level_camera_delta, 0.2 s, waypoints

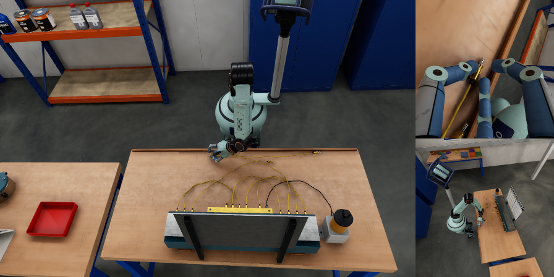R -96 1280 920, -66 70 28, 2 -36 93, 23, tips 0 -19 147, 17 9 147, -17 10 147. Base. Camera 1310, -8 78 62, 100 10 0

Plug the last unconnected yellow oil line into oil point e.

R500509500499500498499t500500500i500500500m500500500 B500500500
